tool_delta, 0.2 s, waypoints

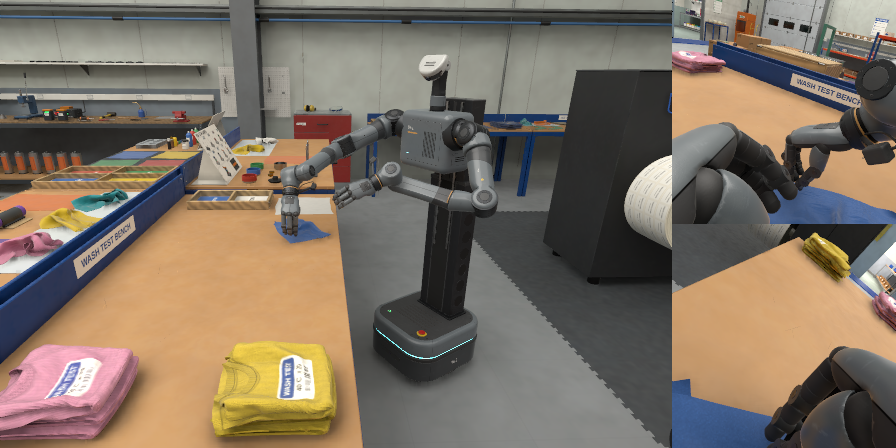R -157 574 1468, 0 100 -4, -1 -4 -100, 0, tips 17 39 124, 24 55 126, 6 55 125, -13 56 121. L 20 465 1534, -65 64 41, 59 8 80, 31, tips 17 -23 124, 26 -71 125, 6 -71 125, -15 -71 121. Base. Camera 606, 0 35 94, 100 -1 0

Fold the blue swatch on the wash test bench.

R501501501503500501519t500488500i501511499m500511500r499508500 L500500500500500500501t500500500i500500500m500500500r500500500 B500500500
